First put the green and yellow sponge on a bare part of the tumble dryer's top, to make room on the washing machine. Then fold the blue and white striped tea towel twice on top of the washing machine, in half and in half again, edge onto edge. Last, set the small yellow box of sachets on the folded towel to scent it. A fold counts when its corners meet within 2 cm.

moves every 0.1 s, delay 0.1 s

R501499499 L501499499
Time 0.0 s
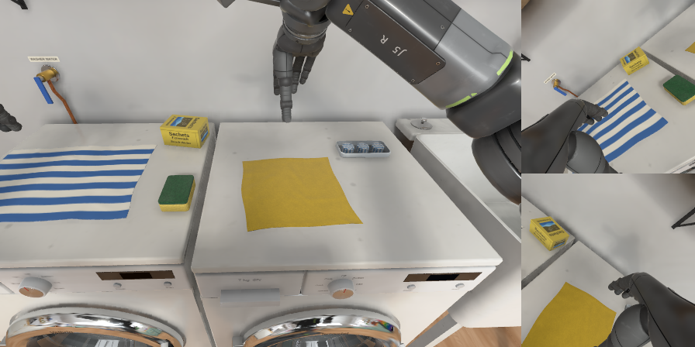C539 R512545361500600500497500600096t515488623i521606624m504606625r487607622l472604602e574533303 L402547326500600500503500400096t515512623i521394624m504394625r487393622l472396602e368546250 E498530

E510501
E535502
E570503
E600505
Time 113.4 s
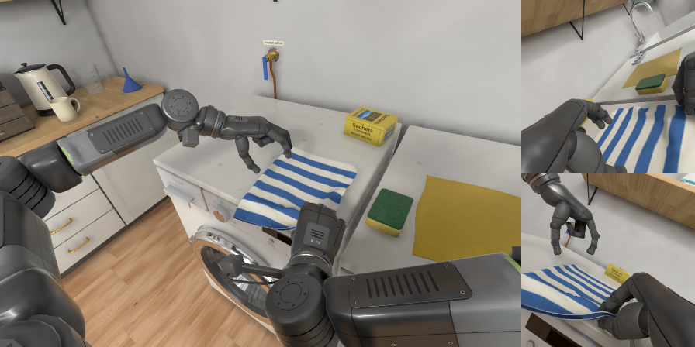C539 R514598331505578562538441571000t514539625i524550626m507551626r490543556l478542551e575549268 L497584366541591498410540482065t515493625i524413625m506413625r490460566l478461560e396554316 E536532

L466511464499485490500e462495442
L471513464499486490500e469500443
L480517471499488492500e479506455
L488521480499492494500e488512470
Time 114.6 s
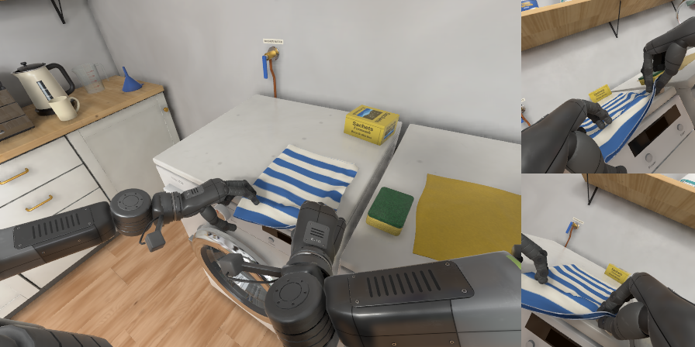C539 R514598330505578562538441571000t514539625i524550626m507551626r490543556l478542551e575548268 L480604346560579513433559455065t515493625i524413625m506413625r490460566l478461560e376563283 E536532

hold
hold
hold
L500498500
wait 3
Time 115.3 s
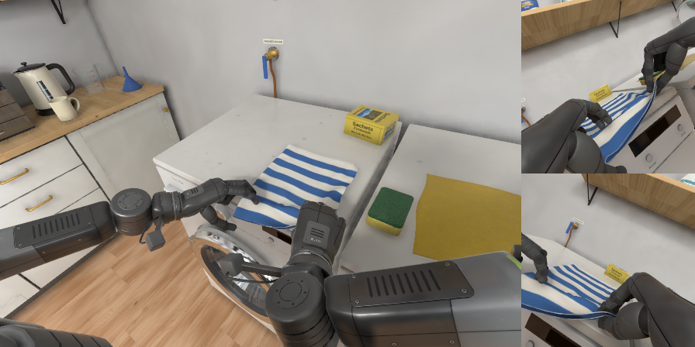C539 R514598330505578562538441571000t514539625i524550626m507551626r490543556l478542551e575548268 L480604346560579513433559455065t515493625i524413625m506413625r490460566l478461560e376563283 E536532

L499488500500501501500
L498476501500502502500e499487500
L500466505499503504500e500481505
L503463511499504505500
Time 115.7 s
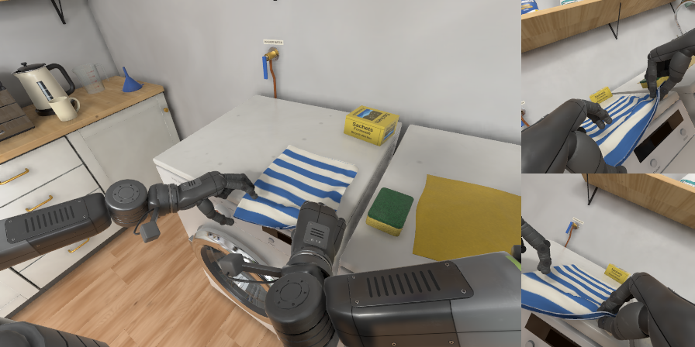C539 R514598331505578562538441571000t514539625i524550626m507551626r490543556l478542551e575549268 L480599347559580512431557456065t515493625i524413625m506413625r490460566l478461560e376561283 E536532

L511469525501506507500
L519477539502508507500
L525484546503509507500
L527488547503509507500
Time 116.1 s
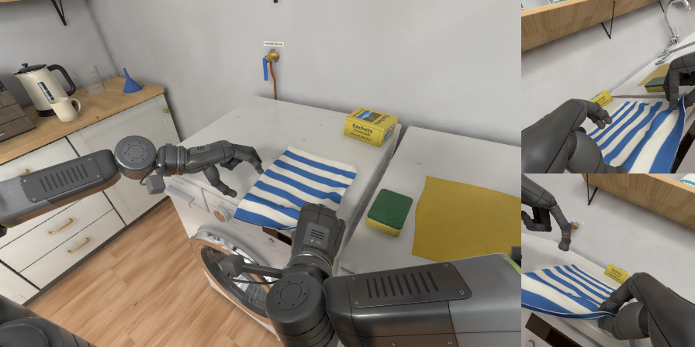C539 R515598331505578562538441571000t514539625i524550626m507551626r490543556l478542551e575549268 L485588359552585507422551464065t515493625i524413625m506413625r490460566l478461560e381555296 E536532

L529492545504509506500
L530495542505508504500
L532500541506507502500
L533503540506507501500
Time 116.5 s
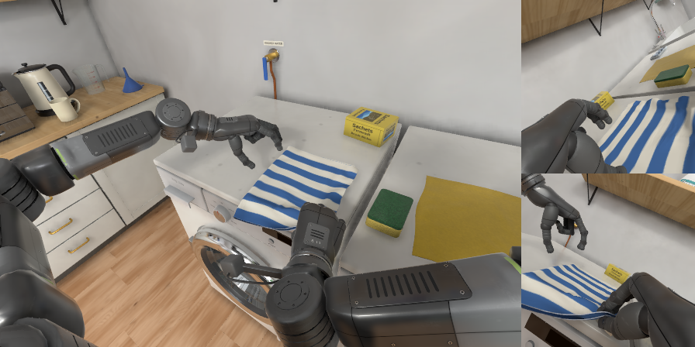C539 R515598331505578562538441571000t514539625i524550626m507551626r490543556l478542551e575549268 L497586378546589506414546477065t515493625i524413625m506413625r490460566l478461560e396554316 E536532

L533506539506507500500
L534506539506507500500
L532506537505506500500
L528505532505505500500e551513521
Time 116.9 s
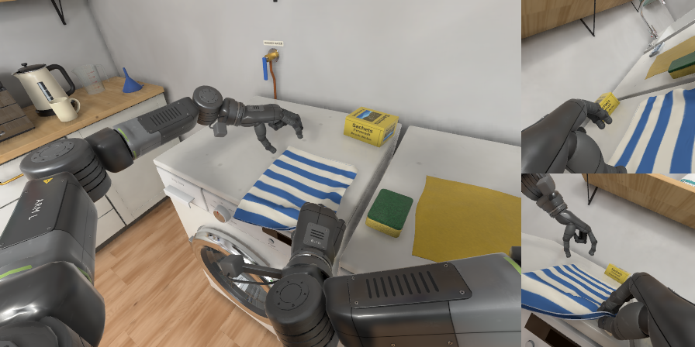C539 R514598331505579562538441571000t514539625i524550626m507551626r490543556l478542551e575549268 L509588393546588507412547489065t515493625i524413625m506413625r490460566l478461560e416556331 E536532

L521504524504504500500e543512514
L514503516503502500500e532509509
L507500508e517505504
hold
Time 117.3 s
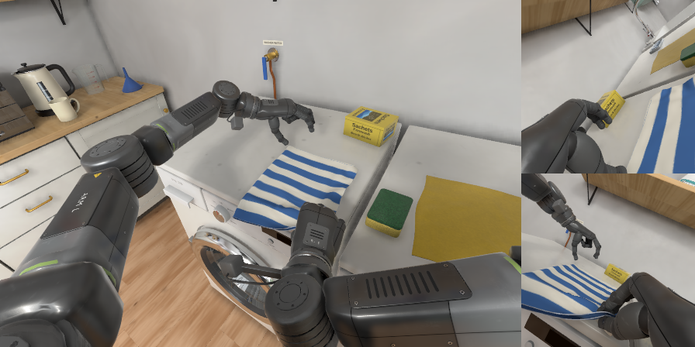C539 R514598330505578562538441571000t514539625i524550626m507551626r490543556l478542551e575548267 L519591405547588508412548497065t515493625i524413625m506413625r490460566l478461560e434560337 E536532

hold
hold
hold
L495500496505505503500t500498500i500503500m500503500
L490502494509509505500t500496500i500505500m500505500
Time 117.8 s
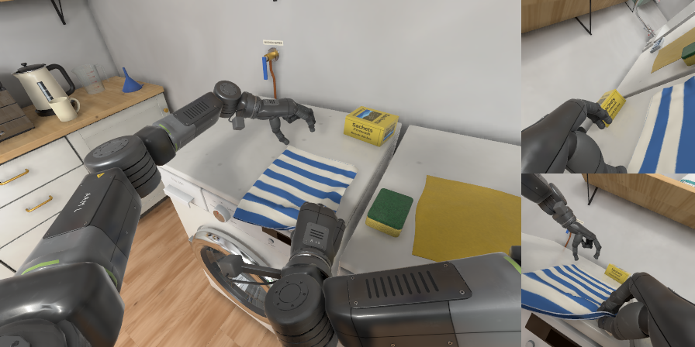C539 R514598330505578562538441571000t514539625i524550626m507551626r490543556l478542551e575548268 L519591405547588509412548497065t515493625i524413625m506413625r490460566l478461560e435560337 E536532

L489504495511510506500t500496500i500505500m500505500
L490505497511510506500t500496500i500505500m500505500
L491506499510510506500t500496500i500505500m500505500
L492506499510511507500t500496500i500505500m500505500
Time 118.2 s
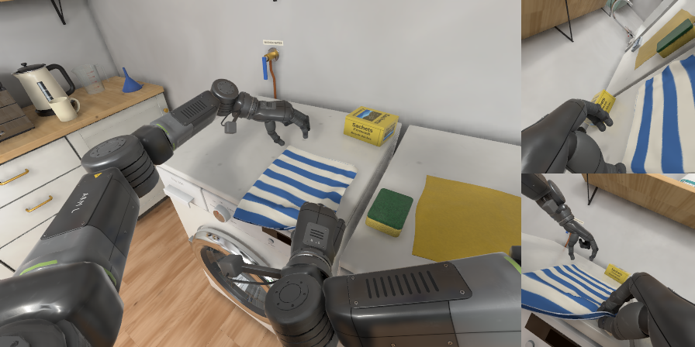C539 R514598330505578562538441571000t514539625i524550626m507551626r490543556l478542551e575548268 L515593404542590515409540515055t515489625i524419625m506419625r490460566l478461560e434560337 E536532

L494507498511511507500t500496500i500505500m500505500
L495507497510510506500t500496500i500505500m500505500
L497507497506506503500t500496500i500505500m500505500
L498507497t500496500i500505500m500505500
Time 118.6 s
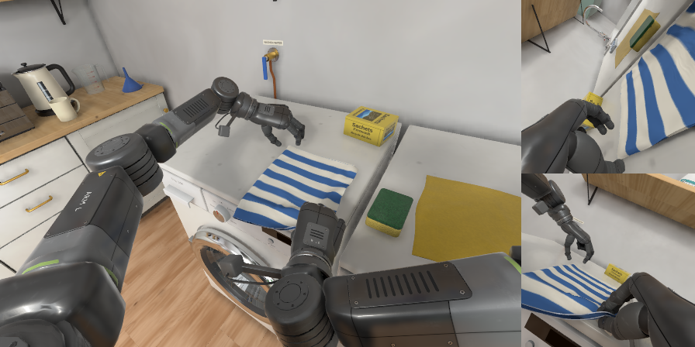C539 R514598330505578562538441571000t514539625i524550626m507551626r490543556l478542551e575548268 L512596404537590523410528534044t515484625i524425625m506425625r490460566l478461560e436560338 E536532

L499506498t500495500i500505500m500505500
L500503498t500495500i500505500m500505500
L500501498t500495500i500505500m500505500
L499500498t500495500i500505500m500505500
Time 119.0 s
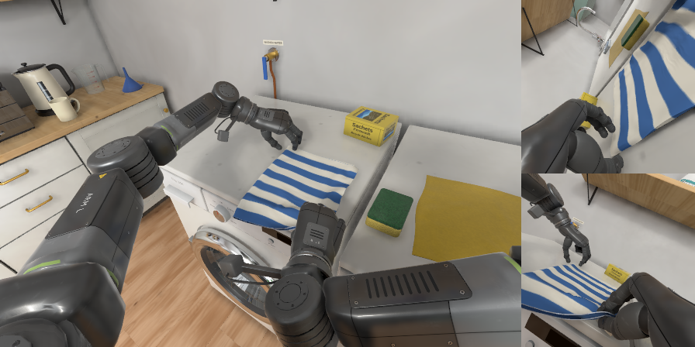C539 R514598330505579562538441571000t514539625i524550626m507551626r490543556l478542551e575548268 L511599404536590524411527536032t515479625i524432625m506432625r490460566l478461560e436561337 E536532

L498499499t500495500i500505500m500505500
L498499499t500494500i500505500m500505500
L497499499t500494500i500505500m500505500
L497500500t500494500i500505500m500505500
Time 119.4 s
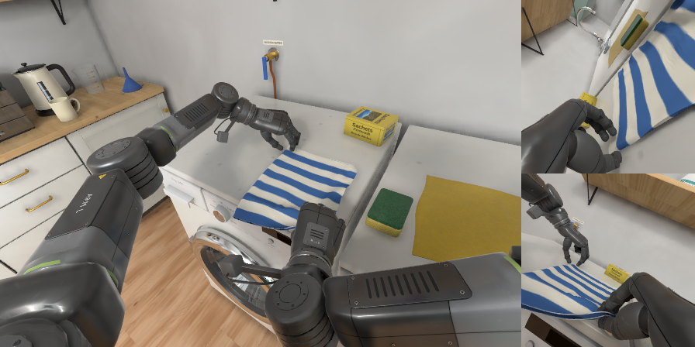C539 R514598330505578562538441571000t514539625i524550626m507551626r490543556l478542551e575548268 L511600404536590524411527536020t515473625i524438625m506438625r490460566l478461560e435561337 E536532

L497499500t499494500i500505500m500505500
L498499499t499494500i500505500m500505500
L497499500t500494500i500506500m500505500
L496499500t500494500i500506500m500506500
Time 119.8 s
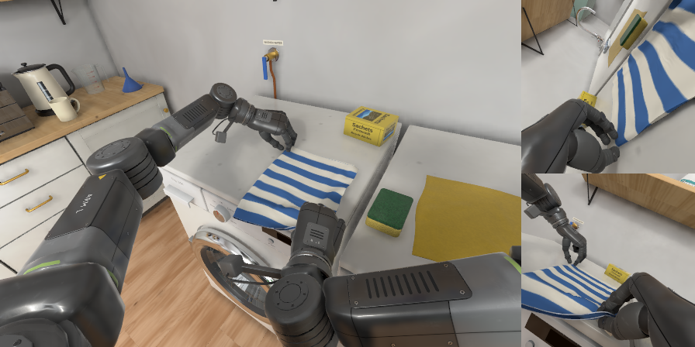C539 R514598330505578562538441571000t514539625i524550626m507551626r490543556l478542551e575548268 L509600404536590524411527536006t515465625i524444626m506444626r490460566l478461560e435561337 E536532

L497498500t500494499i500506499m500506499
L497498500t500493500i500506499m500506500
Lt500494500m500504500
L500498499t500494499
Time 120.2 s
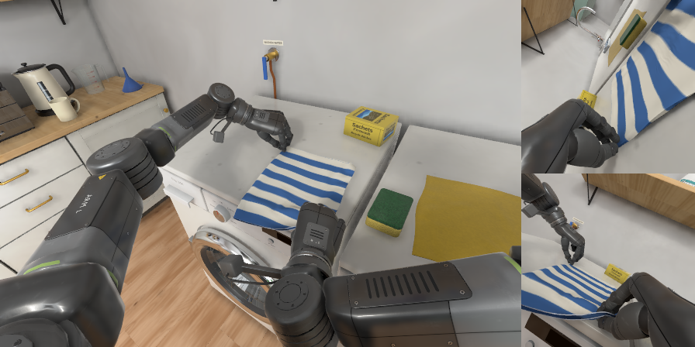C539 R514598330505578562538441571000t514539625i524550626m507551626r490543556l478542551e575548268 L508600405536590524411527536000t515460625i524450626m506450626r490460566l478461560e435561337 E536532

Lt500494498i499503499m500504498
Lt501486496i498505498m499507496r500500498l500500498
Lt502480493i497508497m499509495r500500497l501500497
Lt502477492i496509496m499511494r500500497
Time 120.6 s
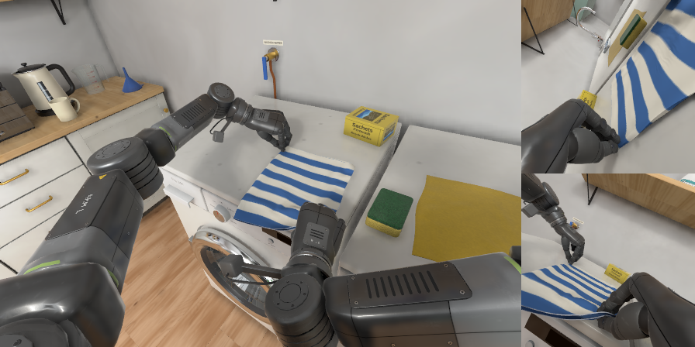C539 R514598330505578562538441571000t514539625i524550626m507551626r490543556l478542551e575548268 L508600405536590524411527536000t515458626i524452625m506451626r490460565l478461558e436561337 E536532

L500498498r500500497l501499497
Lr500500497
Li497510496r500500497l500500498
L500498498r500500497l500500498
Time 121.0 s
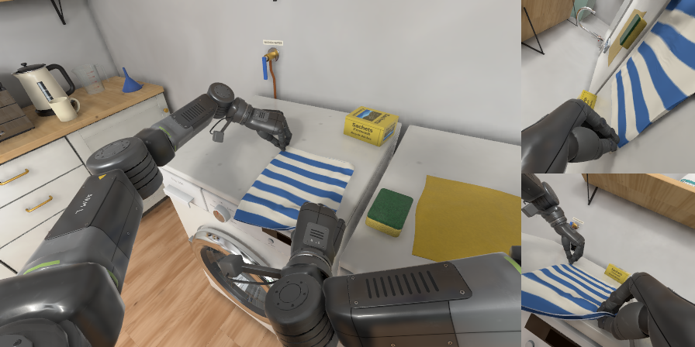C539 R514598330505578562538441571000t514539625i524550626m507551626r490543556l478542551e575548268 L508600405536590524411527536000t514456625i523451625m505452626r490460561l479460555e435561337 E536532

Ll500500498
Lr500499498l500499498
Lr500499498l500499498
hold
Lr499499499l500499499
hold
Lr499499499
Lr500498499
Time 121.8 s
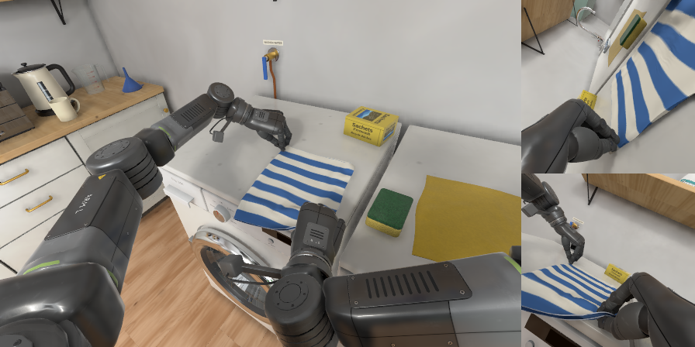C539 R514598330505578562538441571000t514539625i524550626m507551626r490543556l478542551e575548268 L508600405536590524411527536000t514456625i524452625m505452626r490458556l478458551e435561337 E536532

hold
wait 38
L501489497t502482493i498508497m500509495
L504480495t501496498i500497500m501497499r500502502l501501502
L514479490499499500500t501511500i501483501m501484500r500502506l501501503e500489501
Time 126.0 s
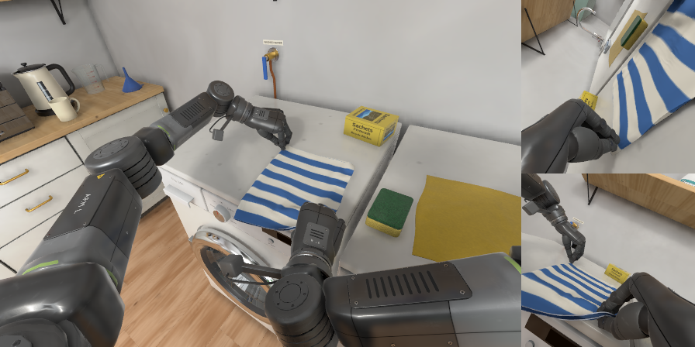C539 R514598330505579562538441571000t514539625i524550626m507551626r490543556l478542551e575548267 L508598405536590524411527536000t515456625i524452625m506451626r490457556l478458551e435561337 E536532

L524485484496498500500t501520500i500475501m500479500l500502505
L530489480495497500500t501518500m500485499r500501504
L531492480495497500500t500516499i499488499m500488499r500500502
L532492480495497500500r500500502l500500502
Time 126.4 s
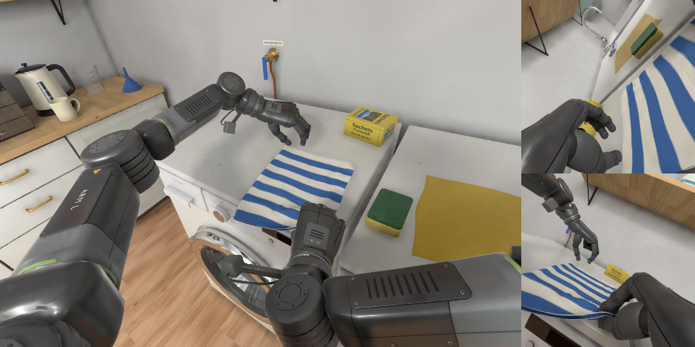C539 R514598330505578562538441571000t514539625i524550626m507551626r490543556l478542551e575548268 L518592399536591520410528532029t516474625i524428626m506432625r490460562l478461556e435558338 E536532

L532492480494497500500r500500502
L532493479494497499500i500499500r500500502l501500502e510496502
L530496480495498499500r500500502e510496502
L529499480495498500500r500500502l501500501
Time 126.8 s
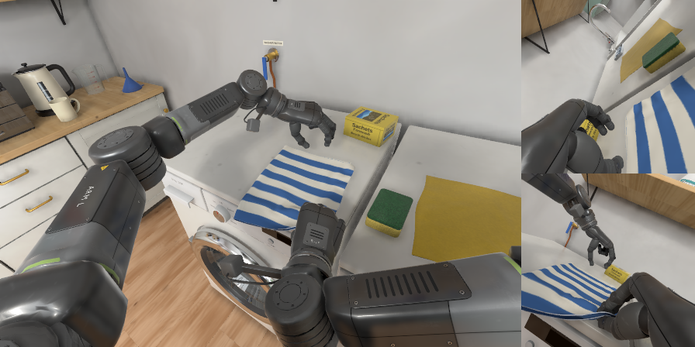C539 R514598330505578562538441571000t514539625i524550626m507551626r490543556l478542551e575548268 L530590392535593515408531526039t515481624i523426626m506426625r490459564l478461558e438557338 E536532

L528501480495497500500l500500501
L527502481495497500500
L527504481495497499500
L527505482495497499500
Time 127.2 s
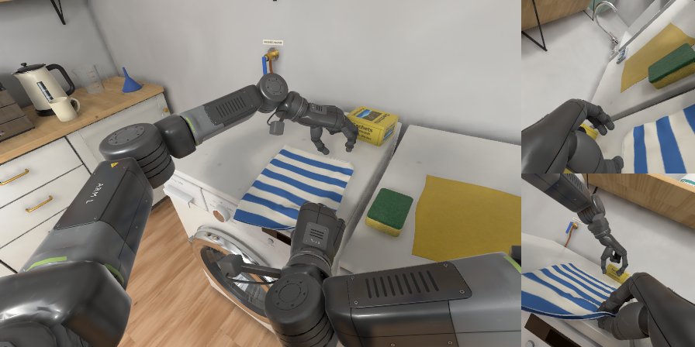C539 R514598330505578562538441571000t514539625i524550626m507551626r490543556l478542551e575548268 L542591383535593508407532520040t515481624i524426626m506426625r490459566l478461559e443556339 E536532

L526505482495498500500e515500501
L523504484496498500500e514499501
L519502487497498500500e512500501
L510502492e506501500
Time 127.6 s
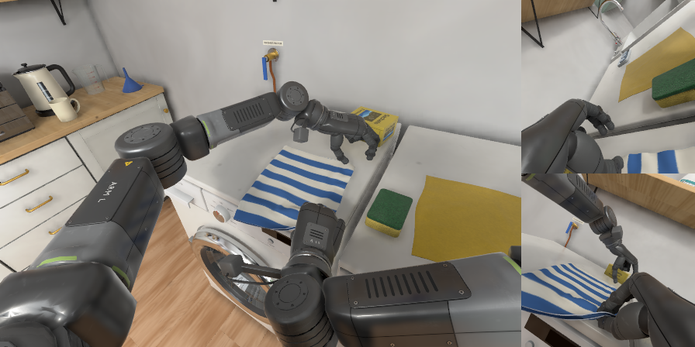C539 R514598331505578562538441571000t514539625i524550626m507551626r490543556l478542551e575548268 L553594376535594503407534514040t515481624i524426626m506426625r490459566l478461559e448556340 E536532

hold
L500498498500500499500
hold
hold
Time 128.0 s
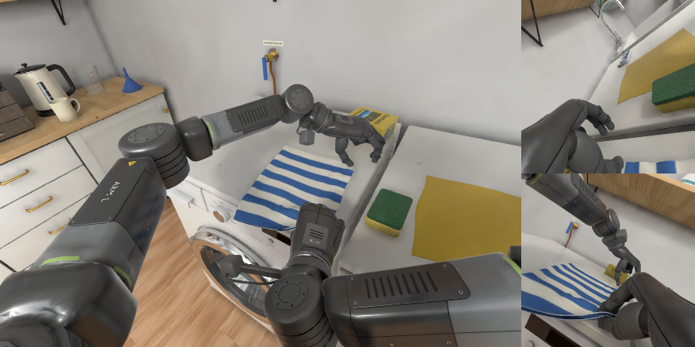C539 R514598331505578562538441571000t514539625i524550626m507551626r490543556l478542551e575548268 L555594375535594502407534513040t515481624i524426626m506426625r490459566l478461559e450556340 E536532

L500503496
Rt502516494i498495498m498495496r500499502l500499501 L500508493
Rt501504497i500503499m499503498r500497504l501499503 L500510494
Rt501495499i500509500m500509499r500498508l501498507 L500508497
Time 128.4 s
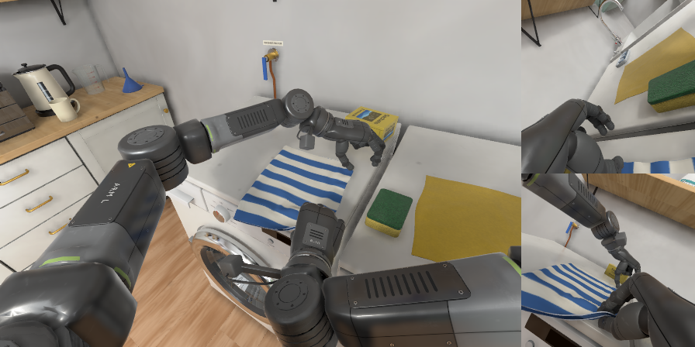C539 R514598331505578562538441571000t514539625i523551626m506551626r490542557l478541551e575548268 L555597373535594502407535513040t515481624i524426626m506426625r490459566l478461559e449557340 E536532

Rt501493500i501512501m500509500r500499505l501499505 L500506498
Ri500509500m500507501 L500504499
Rt500497500i500503499m500502500r500500502l500500502 L501501501
Ri500499499 L502501503
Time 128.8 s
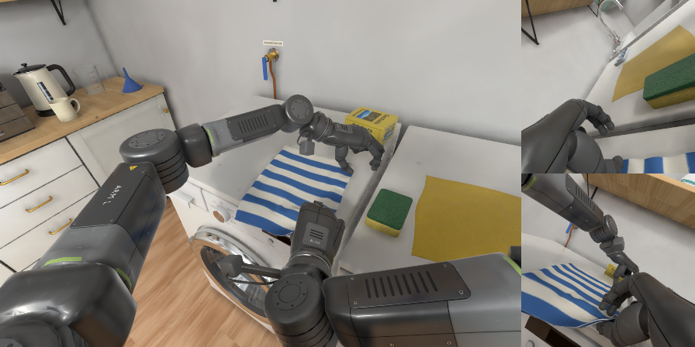C539 R514598331505578562538441571013t515533625i524562626m506561625r490541563l479539557e575548268 L555599374535594502407535513039t516480624i524426626m506426625r490459566l478461559e449559340 E536532

Rr500500502l500500502 L503500504t499501500
Rr500500502 L503500505
L502500505
L502500505t499502501
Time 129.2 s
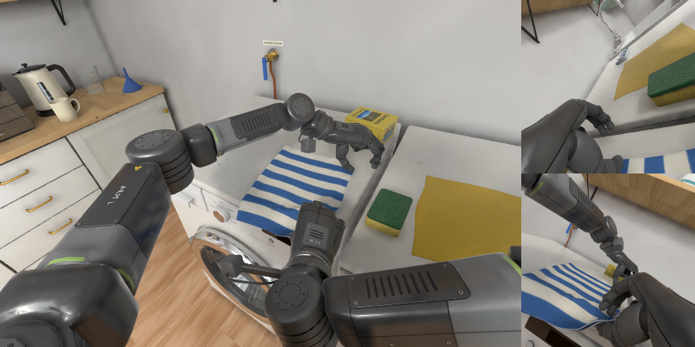C539 R514598331505578562538441571012t515533624i524560625m506560625r490541566l478539559e575549268 L556599376535594502407535513039t515480624i524426626m506426625r490459566l478461559e451560340 E536532

hold
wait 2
Rt500502500i500498500m500498500 Lt499503500
R499500498t500504500i500496500m500496500
R499500497t500504500 Lt499504500
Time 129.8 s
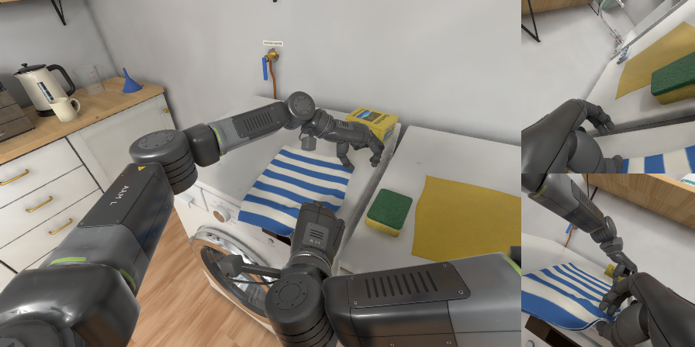C539 R514598331505578562538441571012t515533624i524560625m506560625r490541566l478539559e575549268 L556599377535594502407534513039t515479625i524426626m506426625r490459566l478461559e453560340 E536532

R499500497t500504500i500496500m500496500
R499500497t500504500i500496500m500496500
R499500497t500504500i500496500m500496500 L500499499
Rt500504500i500495500m500495500 L499491499
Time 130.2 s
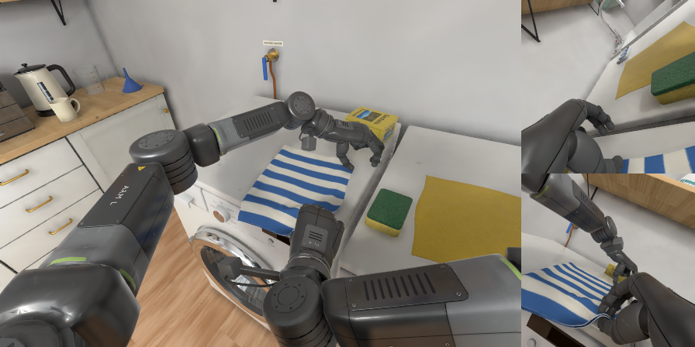C539 R514599330505578562538441571002t515538624i524555625m506555625r490541566l478539559e574549268 L556599377535594502407534513039t515480624i524426626m506426625r490459566l478461559e453560340 E536532

Rt500505500i500495500m500495500 L497482499t499507500i500497499m500497500
Rt500507499i499494499m500494499 L491476499500499500500t500509500i500492500m500491500
Rt500507499i499494498m500494499 L481476499499498500500t500512500i500487500m500487500e482486500
Rt501510497i498494498m499494497r500500499 L467480500498496500500t501511500i500487500m500487500
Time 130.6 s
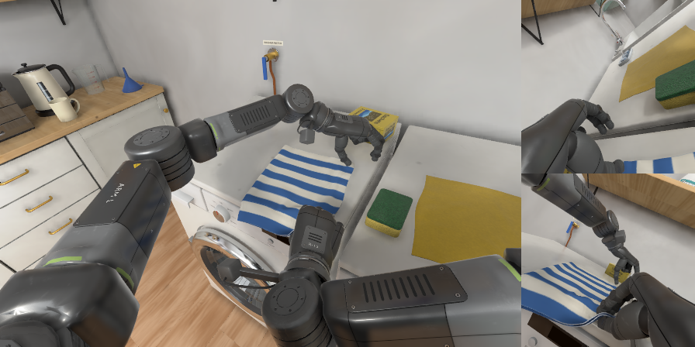C539 R513599329505579562538441572000t515539626i525552626m507552627r490541566l478539559e574549268 L554594377535594502407534513049t514487624i524422625m506422625r490459566l478461559e451557340 E536532

R499499499t502518494i497492497m498491495r500500497l501500498 L456482501497495500500
Rt502523491i496490496m498489493 L450484500496494500500
R500499499m499489494r500500497l501500497 L449485497496494500500t500501500
Rr500500497 L449488492496493499500e451495484
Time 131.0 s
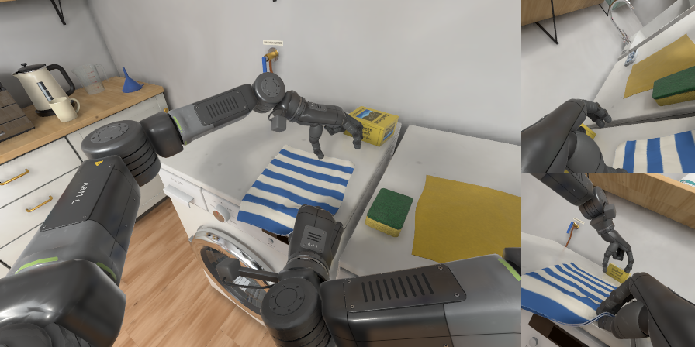C539 R513599330505578562538441571000t514539626i524550626m506552626r490540564l479539558e574549268 L537586378535594501406535505072t515497624i524410625m506410625r490459566l478461559e434553337 E536532

Rr500500497l500500498 L448490489496492498500
Ri497490496r500500497l500500498 L448494484496491497500
Rr500500497l500501498 L450497481496491497500
Rl500501498 L451500477495491497500
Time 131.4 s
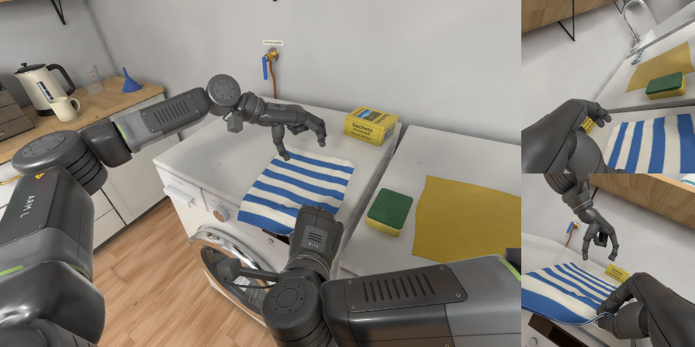C539 R513599330505578562538441571000t514539626i524550626m508552626r490540561l479540555e574549268 L519583375537593500407537494073t515497624i524410625m506409625r490459566l478461559e413552329 E536532

Rr500501497l500501498 L452502474495490496500
Rl500501498 L456506470496488493500
L460509466498487491500
Rr500501499l500501499 L465513462498486490500
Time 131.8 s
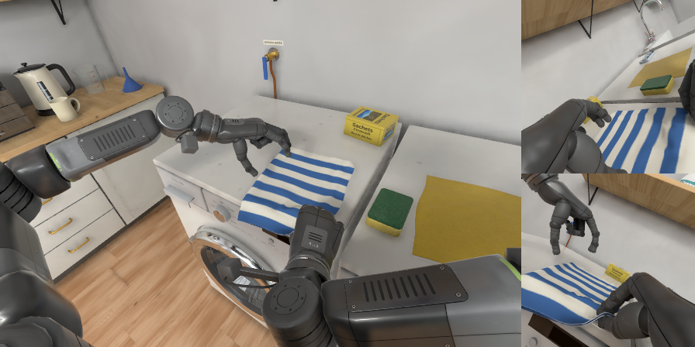C539 R514599330505578562538441571000t514539626i524550626m508552626r490541557l478541552e575549268 L496584364544590501413543475073t515497624i524410625m506409625r490459566l478461559e392554312 E536532

L471516462498486490500e467502445
Rr500501499 L481520470499489492500
Rr499501499 L489522480500492493500
L496527489500495496500
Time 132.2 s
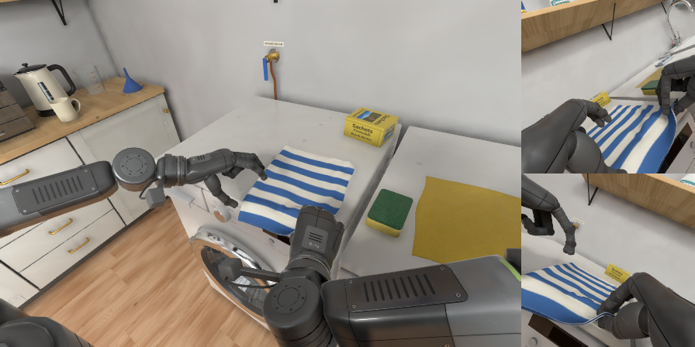C539 R514599330505578562538441571000t514539626i524550626m508552626r490542556l478542551e575549268 L485590351554583508425553460073t515497624i524410625m506409625r490459566l478461559e379555291 E536532

L501528495500497497500
Rr500501500 L504525497501499498500
L503520498501499498500
L502511498
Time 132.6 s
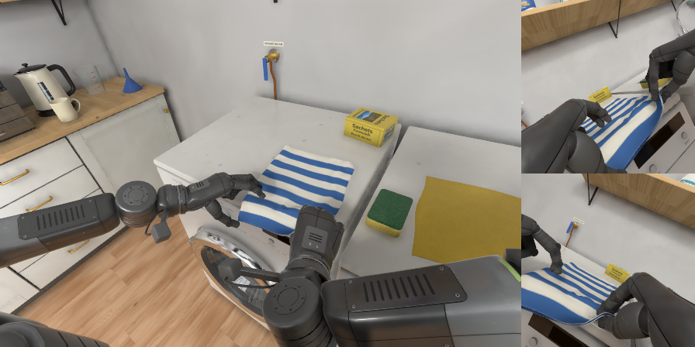C539 R514599330505578562538441571000t514539626i524550626m508552626r489543556l478542551e575549268 L484601347559580512432558455073t515497624i524410625m506409625r490459566l478461559e378562287 E536532

hold
hold
hold
L500499499
L501499500
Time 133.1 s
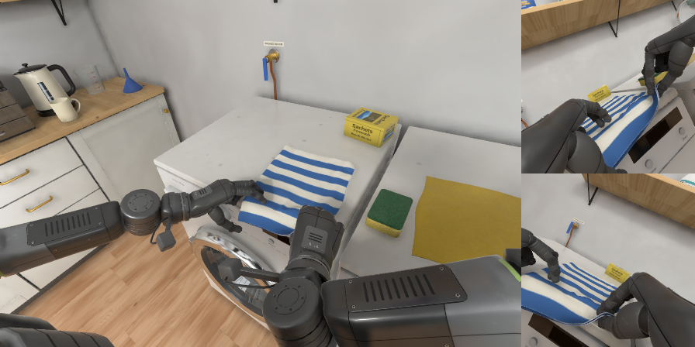C539 R514599330505578562538441571000t514539626i524550626m508552626r490543556l478542551e575549268 L484605347560579513433559455073t515497624i524410625m506409625r490459566l478461559e378564287 E536532

L503500504
L506500508
L507499510
L507498508t500497500i500504500m500503500
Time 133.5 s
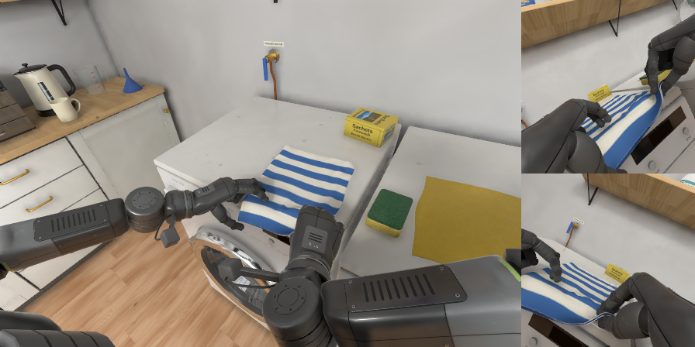C539 R514599330505578562538441571000t514539626i524550626m508552626r490543556l478542551e575549268 L486606350560579513433559455073t515497624i524410625m506409625r490459566l478461559e379565289 E536532

L504495504t500495500i500506500m500505500
L502493500i500506500m500505500
L499492499t500496500i500506500m500505500
L499492498t500496500i500506500m500505500
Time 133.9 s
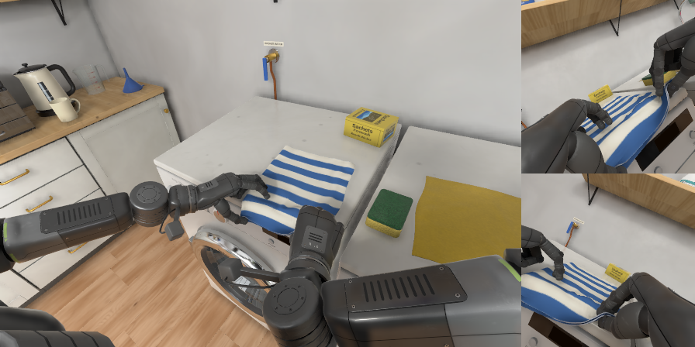C539 R514599330505578562538441571000t514539626i524550626m508552626r490543556l478542551e575549268 L487604351560579513433559455063t515493624i524416625m506414625r490459566l478461559e380563292 E536532

L499492498t500496500i500505500m500505500
L499493498t500496500i500505500m500505500
L498494498t500496500i500505500m500505500
L498495498t500496500i500505500m500505500
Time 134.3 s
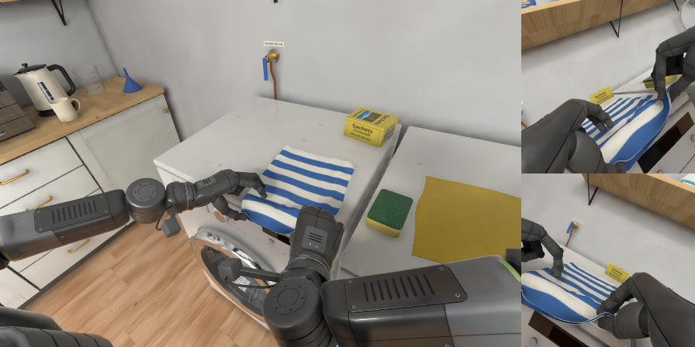C539 R514599330505578562538441571000t514539626i524550626m508552626r490543556l478542551e575549268 L486602351560579513433559455052t515489624i524422625m506421625r490459566l478461559e379562292 E536532

L498496498t500496500i500505500m500505500
L499497498t500496500i500504500m500505500
L499497498t500495500i500504500m500505500
L499498498t500495500i500504500m500505500
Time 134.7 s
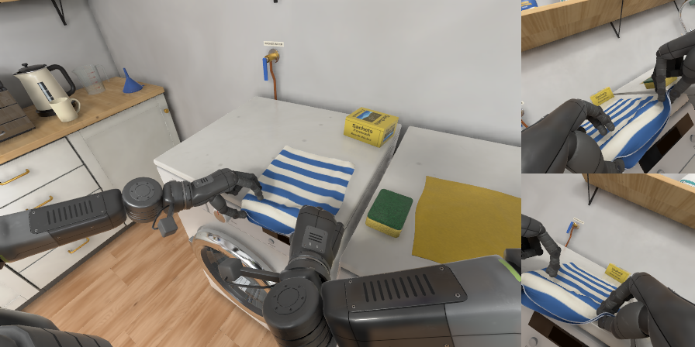C539 R514599330505578562538441571000t514539626i524550626m508552626r490543556l478542551e575549268 L486601351560579513433559455041t515484624i524428625m506427625r490459566l478461559e379562291 E536532

L498498498t500495500i500504500m500505500
L498498498t500495500i500504500m500505500
L499498497t500495500i500504500m500505500
L499498497t500495500i500504500m500505500
